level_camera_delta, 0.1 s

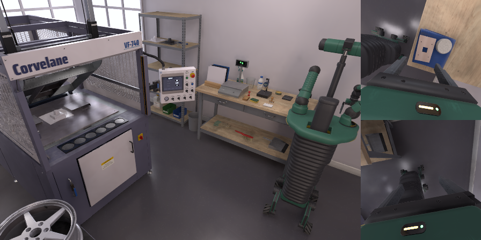R 1606 1053 1947, 0 100 0, 83 0 -56, 110. L 1375 1138 2304, 1 100 1, 51 -1 86, 88. Base. Camera 1276, 0 50 87, 100 0 0

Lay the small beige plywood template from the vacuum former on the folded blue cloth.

R500500500500500500500 L492449489499500501500 B500500500
